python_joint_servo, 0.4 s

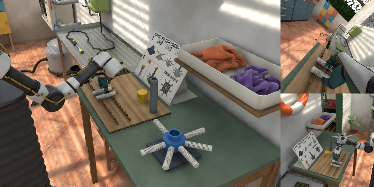R joints 32 0 82 43 -96 -63, 538 -95 81, 3 14 -99, 26 96 14, 37, tips 15 21 124, 21 72 126, 4 73 125, -12 73 122, -28 75 109. Torso joints 430. Base. Camera -153 -1169 832, 56 64 -53, 75 -67 -1
arm.servo_j([0.556, -0.007, 1.429, 0.752, -1.684, -1.100])
arm.gripper.move(0.037)
arm.move_thumb(0.015, 0.021, 0.124)
arm.move_index(0.021, 0.072, 0.126)
arm.move_middle(0.004, 0.073, 0.125)
arm.move_ring(-0.012, 0.073, 0.122)
arm.move_little(-0.028, 0.075, 0.109)
torso.move(0.430)
base.move(0.000, 0.000, 0.000)

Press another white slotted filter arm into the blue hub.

arm.servo_j([0.560, -0.010, 1.412, 0.748, -1.680, -1.114])
arm.move_index(0.021, 0.073, 0.125)
